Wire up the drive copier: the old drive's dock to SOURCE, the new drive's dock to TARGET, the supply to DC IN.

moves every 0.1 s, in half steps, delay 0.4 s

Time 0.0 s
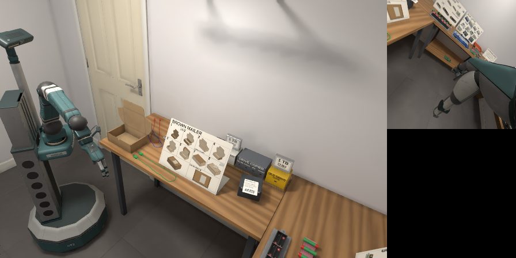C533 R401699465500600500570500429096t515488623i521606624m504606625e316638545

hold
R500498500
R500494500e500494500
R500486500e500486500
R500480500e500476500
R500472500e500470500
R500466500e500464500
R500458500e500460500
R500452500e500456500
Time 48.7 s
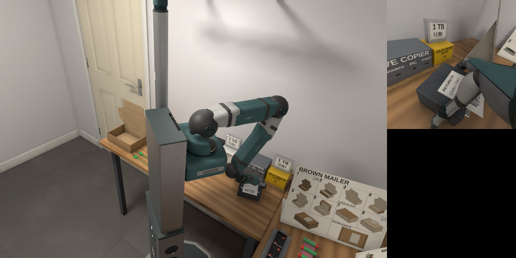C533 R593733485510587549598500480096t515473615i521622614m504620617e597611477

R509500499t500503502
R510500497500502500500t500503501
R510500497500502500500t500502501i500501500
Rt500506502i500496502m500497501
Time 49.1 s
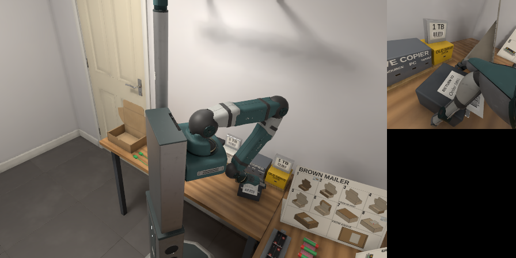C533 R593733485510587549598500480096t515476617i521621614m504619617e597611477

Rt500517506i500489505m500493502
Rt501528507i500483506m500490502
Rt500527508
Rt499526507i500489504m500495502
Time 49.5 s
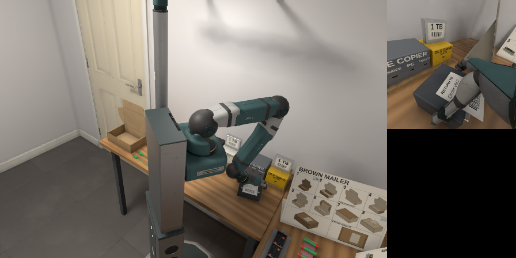C533 R595733484510587549598500479096t516477617i521621614m504619617e597610476

hold
Ri499489504
R504500505m500495501
R502498506500498500500
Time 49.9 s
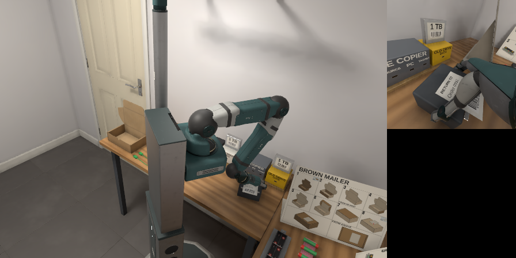C533 R595733484511587549598500479096t518480618i521613618m504613619e597610476

R499498506
R496500505
hold
Rt499522505i500487504m500493501
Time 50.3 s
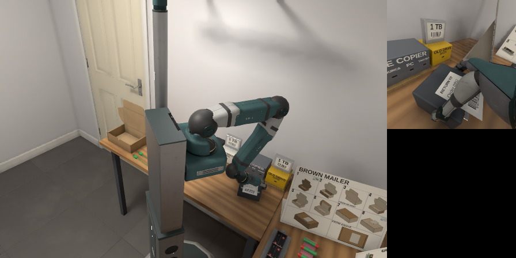C533 R595733484511587549598500479096t517482619i521613618m504612620e597610475

hold
hold
R495500496504504499500
R490500490506508498500
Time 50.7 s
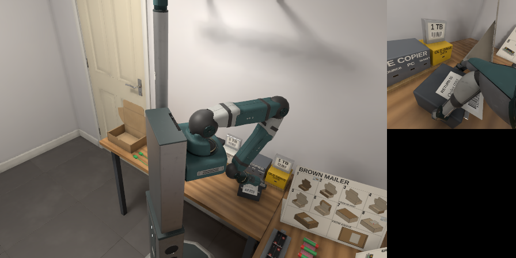C533 R594733484511587549598500479096t516484620i521615617m504614619e597611476

R484500484509510499500t500520505i499485505m500492502
R482498478508510497500
R478498474508512497500
R477500472508512497500t499517504i498483505m499490502
R477500472509512499500
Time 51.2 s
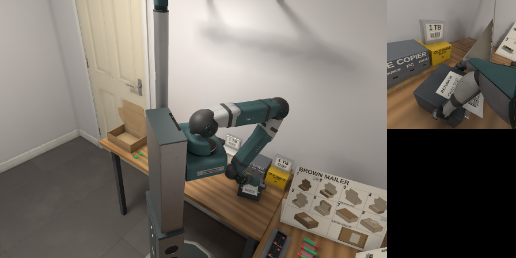C533 R594733484513585551597500477096t516484620i522615617m505615619e598612476

R477498472510512497500
R478498474510512497500t495517503m499489502
R480500475509512496500
R480498480508510497500
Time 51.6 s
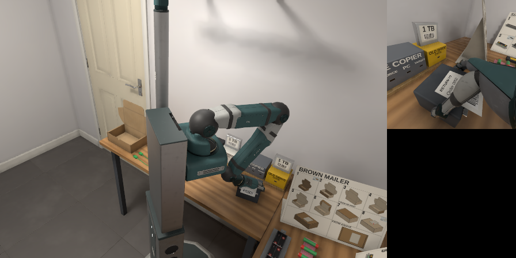C533 R592733481518582555595500470096t519485621i523616617m505615619e598617474

R484498484506508498500t499514504i498488504m499493502
R490498493503504500500t499504501i499496501m500498500
R497500500501500502500t500499500i500502499m500501499
R498500501t503497498i500504497m500503497
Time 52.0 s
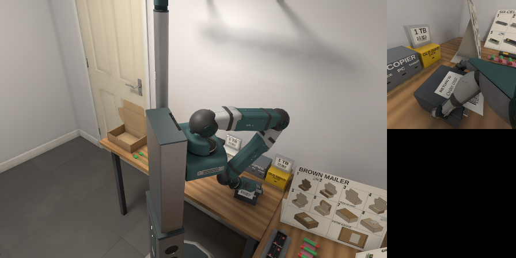C533 R589733477524578558593499463096t519485620i523615618m505614619e599623471

Rt501494497i500505496m499505496
Rt499484489i499512490m499513489
Rt498484489m499512491
Rt495490491i499506496m499507495
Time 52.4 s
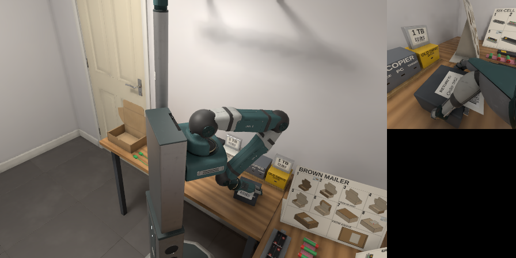C533 R589733477525577559592500461096t519483620i523617616m505616618e599624470

Rt497497496i499501500
Rm500500501
R500498500t499499499
R500490500
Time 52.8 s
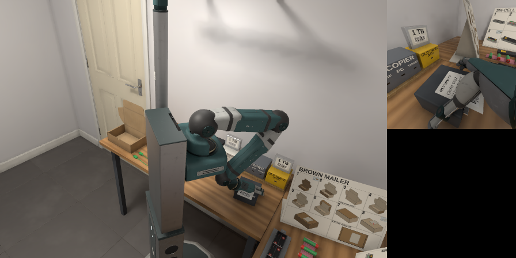C533 R588733477525577559592500461096t518467610i522629607m504629608e599624470

R500480500
R500472500
R500466500
R500456500
R500450500
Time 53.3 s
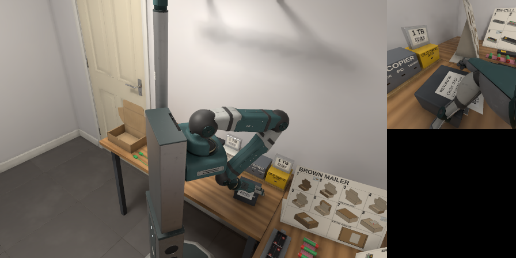C533 R588732477525577559592500461096t515465607i521629608m504629609e599624471

R500456500
R500468500
R498482501
hold
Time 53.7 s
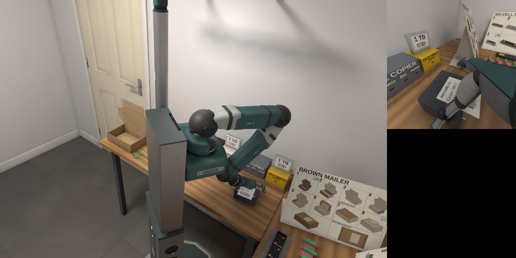C533 R588725477525577559592500461096t515465607i521629608m504629609e600617471

hold
R500500500
hold
hold
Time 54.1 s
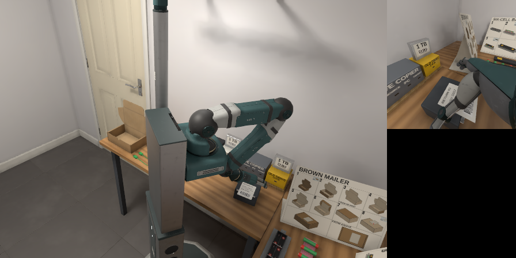C533 R588718476525577559592500461096t515465607i521629608m504629609e599610470

Ri499499501m500499501
Rt500504505i498494506m499480506
Rt501511510i496486511m500444501
Rt500518513i495483512m501424476
Rt499518511i496483510m502439461
Rt501513507m502470468
Rt500506503m501492485
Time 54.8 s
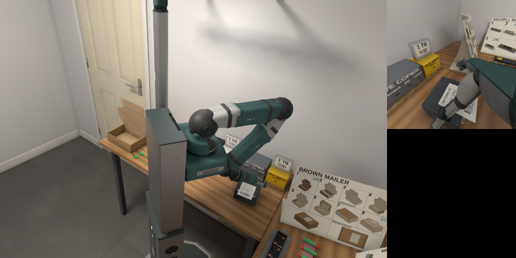C533 R588718477525577559592500461096t515467610i520626611m504617613e599609471

Rm501498494
hold
B498500499
B492500496
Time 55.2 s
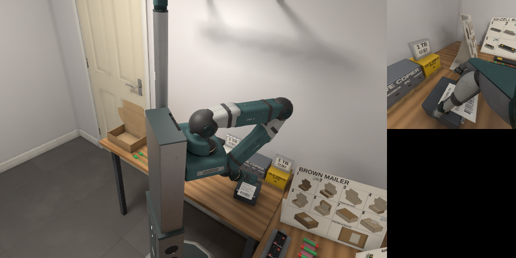C533 R588718477525577559592500461075t515486623i515607623m506545579e599610471

B483500492
B473500487
B464501483
B456501479
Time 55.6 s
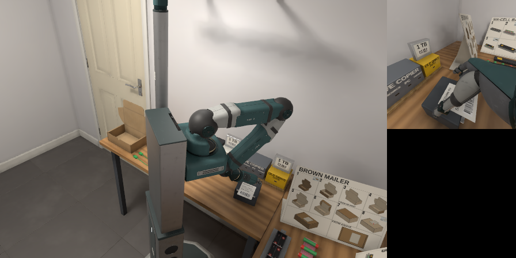C533 R588718477525577559592500461072t515488623i515606624m506544575e599610470

B449501477
B443501474
R499498498 B437502470
B432502468
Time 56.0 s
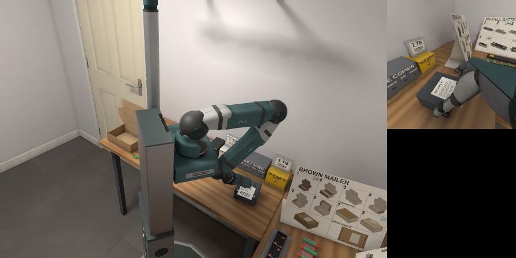C533 R578718469527577558590500457072t515488623i515606624m507544575e591609464

B428502467
B426502467
B425502465
B426502465
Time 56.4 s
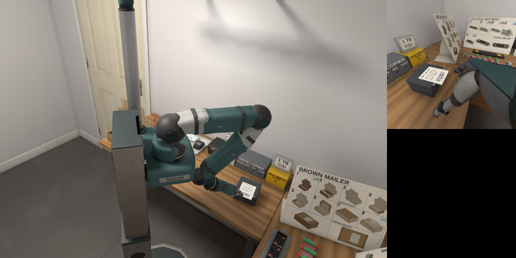C533 R558718455532577556587500450072t515488623i515606624m507544575e571609450

B428502466
B430502467
B434502469
B439502472
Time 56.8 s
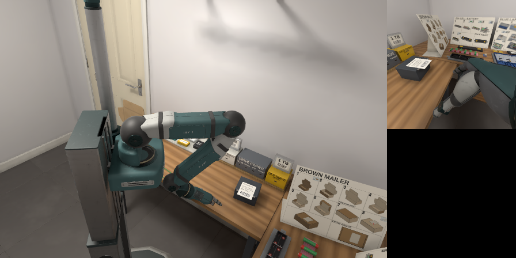C533 R530718441537577552582500442072t515488623i515606624m507544575e543609434

B446502476
B453501479
B461501483
R501502502 B469501486
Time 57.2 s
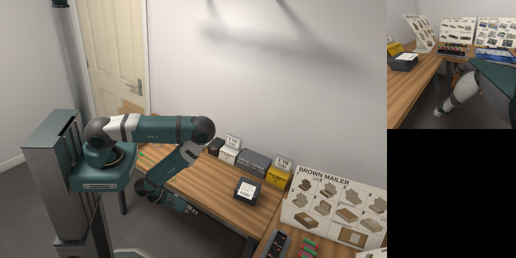C533 R503718430542577549576500435072t515488623i515606624m507544575e515609422

B478501490
B487500496
B496500500
B502500505
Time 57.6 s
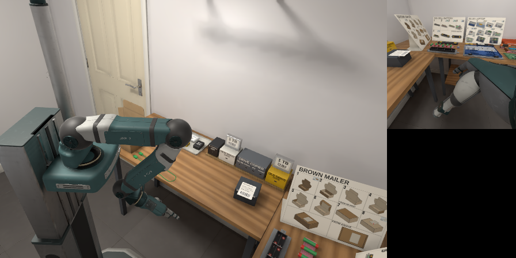C533 R485718424545577546572500430072t515488623i515606624m507544575e495609415

B505500511
R502500499 B506501519
B508501527
B511501534
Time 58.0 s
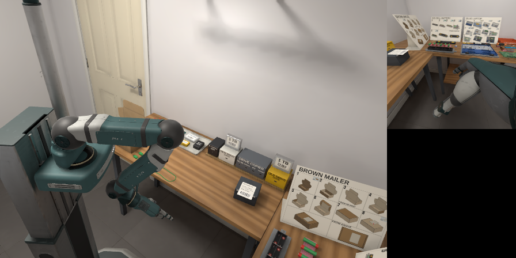C533 R480718423545577546571500430072t515488623i515606624m507544575e488610413

R501500502 B513501540
B515501546
B517501552
B518501558
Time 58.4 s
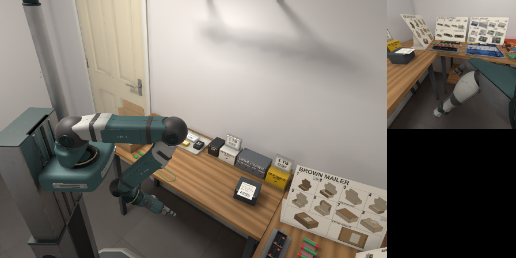C533 R483718429542577549575500434072t515488623i515606624m507544575e491609418

B520501563
B521502568
B523502573
R500500503 B524502577
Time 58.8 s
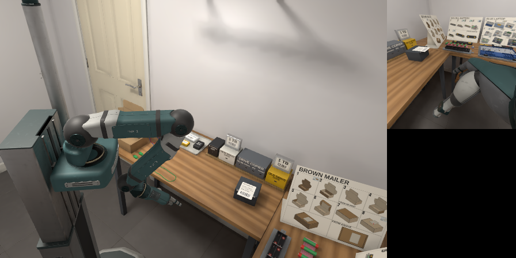C533 R487718442535577554584500446072t515488623i515606624m507544575e496609432

B525502579
B526502583
B527503585
B527503587
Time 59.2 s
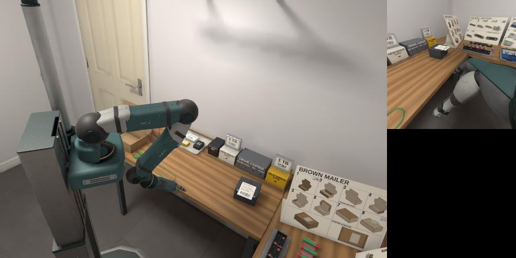C533 R490718459525577559592500461072t515488623i515606624m507544575e500609453

B527503587
B528503587
B528503588
B527503587
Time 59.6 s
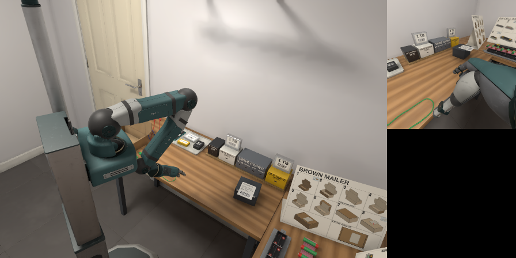C533 R487718487508577564599500487072t515488623i515606624m507544575e500609480

B527503586
B526503585
B526503582
R500500500 B525503578
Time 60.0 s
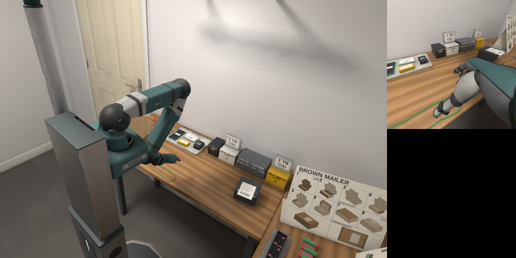C533 R479718511491577564599501513072t515488623i515606624m507544575e493609507

B524502574
B521502570
R499500498502500499500 B520502566
B519502562
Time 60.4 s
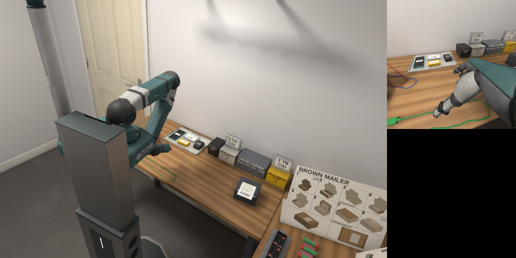C533 R467718529478577560594501534072t515488623i515606624m507544575e479609531

R500500500 B518502556
B516502550
B514502544
B511502537
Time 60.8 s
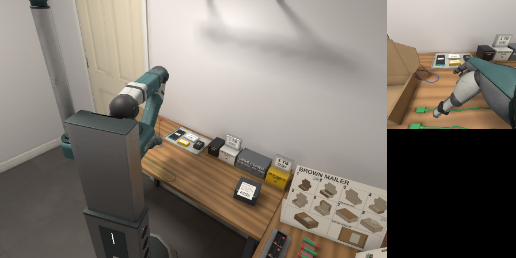C533 R450718544465576554584500555072t515488623i515606624m507544575e463610548

B509501531
B507501525
R502500499 B505501519
B503501512
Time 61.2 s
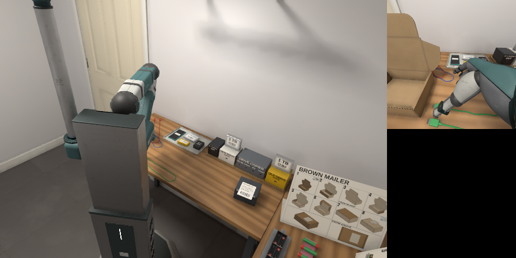C533 R438718552458576549575500566072t515488623i515606624m507544575e450610559

hold
hold
R506524491496498495500t500504501i500497501 B500500500
R509550481491496491500t500515502i500488502
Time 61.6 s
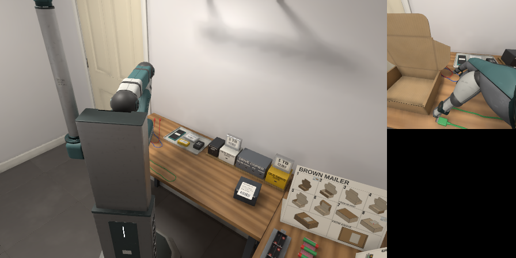C533 R433718555455576546571500570072t515488623i515606624m507544575e443610563

R511564477489494488500t500517499
R511562477489494488500t500514496i500487497
R512560476489494488500t500510490i500489491
R511558477489496491500t501511484i501487483
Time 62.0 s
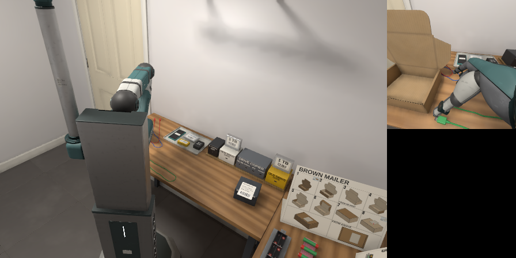C533 R433721554456578544570499571069t515490623i515604624m507544575e443611563

R510548483491496491500t501511487i501489486
R506534488494496495500t501512491i501490491
R504518492495498496500t500508497i500494498
Rt500505498i501495498m500500499
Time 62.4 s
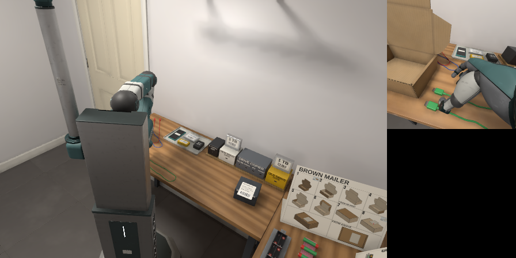C533 R435734549461585536567499574040t515509618i515585619m507544575e446622563

R502502499t500502500i500496500
Ri500496500
hold
Ri500498499
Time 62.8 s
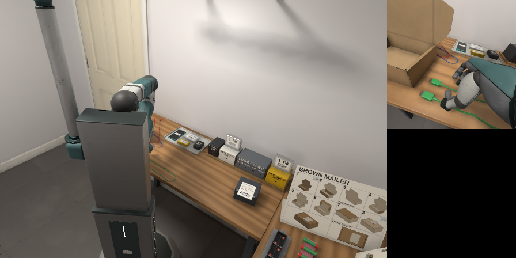C533 R436741547463587532566500575021t517522606i516573608m507544575e447628562

Rt501506498i501493497m500500498
Rt500501499i500498499m499500500
Rt500504498i500496499m500500498
Rt500498501i499504502m500500502
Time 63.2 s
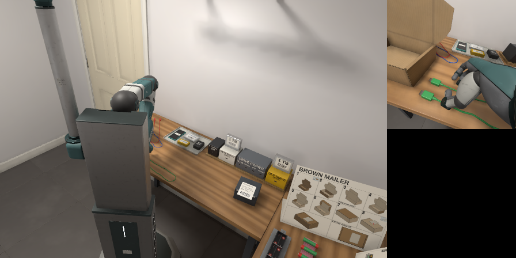C533 R437741547463587532566500575018t517523607i517569608m507544574e447628562

R501504504t500499501i499502502
R500526527500498500500t501500501m500500502
R498546548500496500500
R498548541t500501500
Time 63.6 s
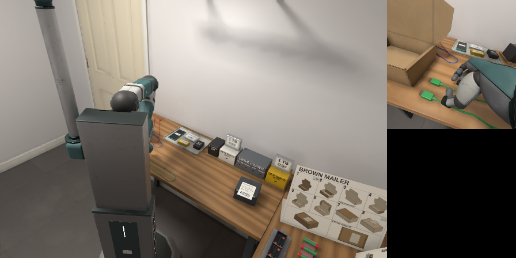C533 R437741547463587532566500575012t517527605i518565606m506544572e448628562

R499536516t499494500i499506499
R496520495500498500500t499493500
R490508490500496500500
R486502495500494500500t497494501i499505501
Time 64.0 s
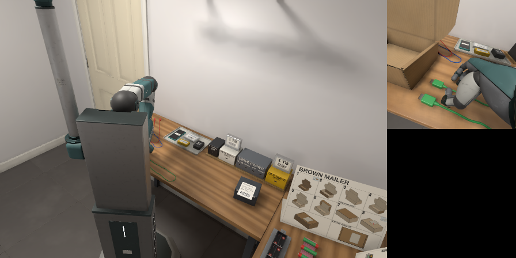C533 R436747553463587531565500576014t518527606i517568608m506544574e446629562

R487502502500494500500t499498501i500501501
R484502512500494500500t500502500i500497500m500500499
R480504517500492500500t501507499i501492498m500500497
R480504520500492500500t501513497i502488496
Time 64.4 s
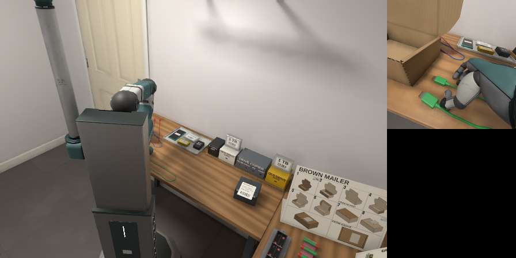C533 R435751553462587531563500578022t517521606i517573607m506544574e445633562

R484502519500492500500t501516496i502486495m500500497
R491500511t501513497i502489497m500500497
Ri501494499m500500497
R500500500t501504499i501496500m500500497
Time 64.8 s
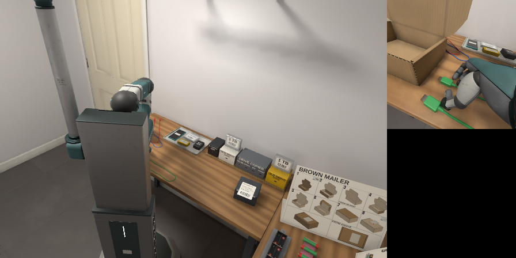C533 R431751555461587529559500581017t517524605i517569606m506544572e441632562

Rt500502500i500497500m500500497
Rt501506498i501494498m500500497
Rt501510496i501490496m500500497
Rt501510495i502490495m500500497
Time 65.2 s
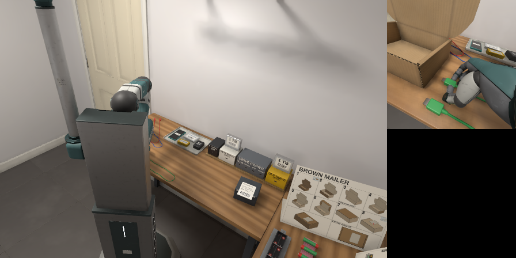C533 R430751557460588527557500582005t517533604i518562605m506544569e438630563

R500500500t501514494i502486494
R500490500m500501498
R500476500500500500500
R503452500t501513494
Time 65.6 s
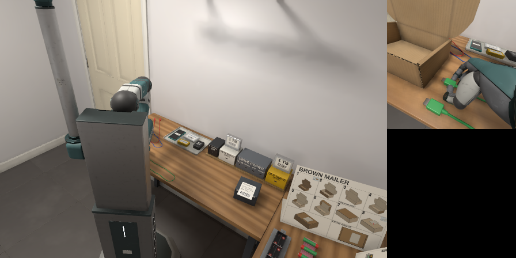C533 R430751557460587528557500582004t518533605i518562606m506544565e438631563

R512436499500504500500t501509496i502491496m500501499
R544442493500516500500t500505498i501494498
R578460488500530500500t500506497i501493497
R600474485500538500500t501507497i502492496
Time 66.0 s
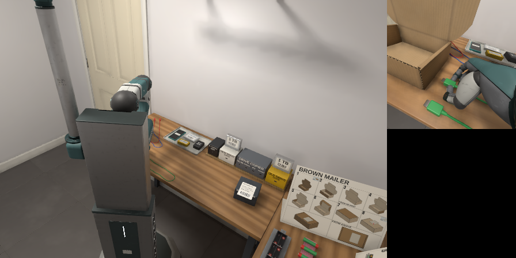C533 R430747557460588528557500582005t518533606i518562607m506545563e438629563

R609480483500540500500t501508496i502492495
R612482484500542500500t501509496i502491495
R613482482500542500500t501510495i501490494m500499501
R615482481499540498500
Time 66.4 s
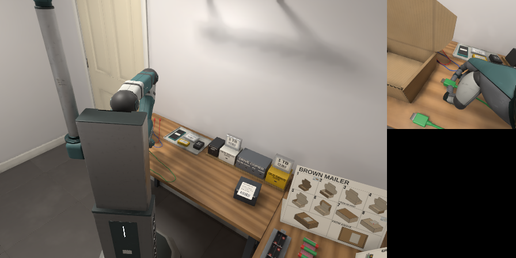C533 R441737555465588533568500573005t517533606i518561607m506546562e448619563

R615482481499536498500
R615482481499536498500
R615482481499534498500
R615482481499532498500
